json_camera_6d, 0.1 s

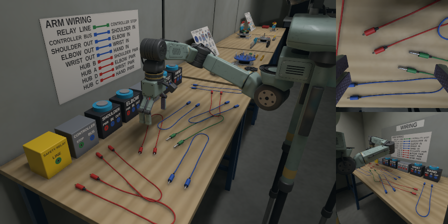R -49 15 859, -1 89 46, 46 -40 79, 120. Base. Camera 547, 0 -89 -46
{"arm": {"position": [-0.049, 0.015, 0.859], "rotation": [-0.887, -0.215, 0.409, 0.462, -0.402, 0.791], "gripper": 0.120}, "base": [0.000, 0.000, 0.000]}

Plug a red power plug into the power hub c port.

{"arm": {"position": [-0.049, 0.016, 0.859], "rotation": [-0.903, -0.201, 0.380, 0.430, -0.409, 0.805], "gripper": 0.120}, "base": [0.000, 0.000, 0.000]}
